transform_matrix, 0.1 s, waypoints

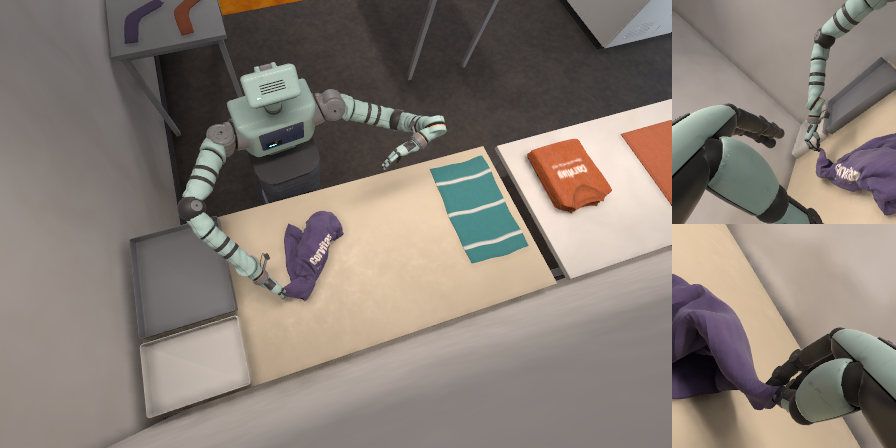R 665 -236 80, 23 11 -97, 87 43 26, 0, tips 10 43 100, 19 46 105, 3 44 103. L 416 341 353, 12 -49 -87, -21 84 -50, 81, tips 13 10 103, 18 -89 104, 3 -90 105. Base. Camera 911 -134 1430, -30 16 -94, 39 92 3
right matrix: -0.444 0.866 0.230 0.665 0.896 0.430 0.113 -0.236 -0.001 0.256 -0.967 0.080; gripper: 0.000; thumb: 0.010 0.043 0.100; index: 0.019 0.046 0.105; middle: 0.003 0.044 0.103
left matrix: -0.969 -0.213 0.122 0.416 -0.245 0.839 -0.486 0.341 0.002 -0.501 -0.865 0.353; gripper: 0.081; thumb: 0.013 0.010 0.103; index: 0.018 -0.089 0.104; middle: 0.003 -0.090 0.105
base: 0.000 0.000 0.000

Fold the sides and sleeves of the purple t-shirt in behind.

right matrix: -0.486 0.845 0.224 0.655 0.874 0.469 0.129 -0.251 0.004 0.258 -0.966 0.057; gripper: 0.001; thumb: 0.016 0.065 0.087; index: 0.016 0.025 0.093; middle: 0.004 0.036 0.099
left matrix: -0.970 -0.214 0.119 0.417 -0.245 0.839 -0.485 0.341 0.004 -0.500 -0.866 0.353
